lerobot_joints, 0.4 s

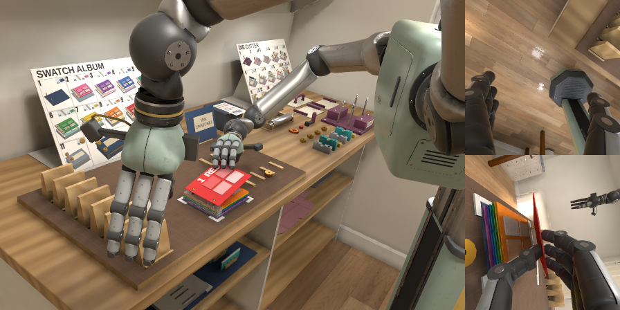R joints 60 60 -107 91 9 58 62, 462 -138 88, -2 100 -7, 16 8 98, 0, tips 0 -8 144, 23 7 147, 0 8 146, -23 7 146. L joints -25 140 13 107 -54 36 -134, 494 403 269, 0 0 -100, 0 -100 0, 126, tips 0 76 145, 23 -74 147, 0 -74 147, -23 -74 147. Torso joints 734. Base. Camera 355 875 610, 8 -90 -43, -98 -16 14
{"right_j1.pos": 60.5, "right_j2.pos": 59.9, "right_j3.pos": -107.2, "right_j4.pos": 90.8, "right_j5.pos": 8.7, "right_j6.pos": 57.9, "right_j7.pos": 62.3, "right_grip.pos": 0, "right_thumb_x.pos": 0.0, "right_thumb_y.pos": -8.0, "right_thumb_z.pos": 143.9, "right_index_x.pos": 23.0, "right_index_y.pos": 7.1, "right_index_z.pos": 146.5, "right_middle_x.pos": 0.0, "right_middle_y.pos": 7.9, "right_middle_z.pos": 146.2, "right_ring_x.pos": -23.0, "right_ring_y.pos": 6.7, "right_ring_z.pos": 146.0, "left_j1.pos": -25.1, "left_j2.pos": 140.5, "left_j3.pos": 12.7, "left_j4.pos": 107.0, "left_j5.pos": -53.8, "left_j6.pos": 35.7, "left_j7.pos": -133.5, "left_grip.pos": 100, "left_thumb_x.pos": 0.0, "left_thumb_y.pos": 75.7, "left_thumb_z.pos": 144.9, "left_index_x.pos": 23.0, "left_index_y.pos": -74.1, "left_index_z.pos": 146.5, "left_middle_x.pos": 0.0, "left_middle_y.pos": -74.1, "left_middle_z.pos": 146.5, "left_ring_x.pos": -23.0, "left_ring_y.pos": -74.1, "left_ring_z.pos": 146.5, "t1.pos": 734.0, "forward.pos": 0.0, "left.pos": 0.0, "turn_left.pos": 0.0}

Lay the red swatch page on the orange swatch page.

{"right_j1.pos": 62.2, "right_j2.pos": 60.0, "right_j3.pos": -108.5, "right_j4.pos": 91.1, "right_j5.pos": 7.0, "right_j6.pos": 57.2, "right_j7.pos": 61.3, "right_grip.pos": 0, "right_thumb_x.pos": 0.0, "right_thumb_y.pos": 3.5, "right_thumb_z.pos": 138.3, "right_index_x.pos": 23.0, "right_index_y.pos": -0.7, "right_index_z.pos": 142.9, "right_middle_x.pos": 0.0, "right_middle_y.pos": 0.8, "right_middle_z.pos": 143.8, "right_ring_x.pos": -23.0, "right_ring_y.pos": 0.0, "right_ring_z.pos": 143.1, "left_j1.pos": -25.1, "left_j2.pos": 140.4, "left_j3.pos": 12.7, "left_j4.pos": 107.0, "left_j5.pos": -53.8, "left_j6.pos": 35.7, "left_j7.pos": -133.5, "left_grip.pos": 100, "left_thumb_x.pos": 0.0, "left_thumb_y.pos": 75.7, "left_thumb_z.pos": 144.9, "left_index_x.pos": 23.0, "left_index_y.pos": -74.1, "left_index_z.pos": 146.5, "left_middle_x.pos": 0.0, "left_middle_y.pos": -74.1, "left_middle_z.pos": 146.5, "left_ring_x.pos": -23.0, "left_ring_y.pos": -74.1, "left_ring_z.pos": 146.5, "t1.pos": 734.0, "forward.pos": -0.1, "left.pos": -0.2, "turn_left.pos": 0.0}
